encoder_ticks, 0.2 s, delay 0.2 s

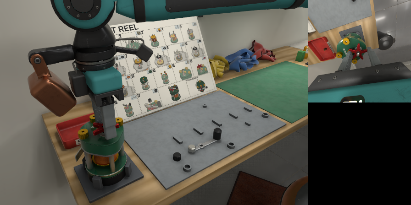R joints -25 20 73 0 87 -21, 781 339 152, -1 0 -100, -72 69 1, 46. Camera 579 667 409, 26 -83 -49, -96 -29 -2
1762,2272,2881,2050,3038,1807,46

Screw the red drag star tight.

1761,2277,2873,2046,3041,2500,40
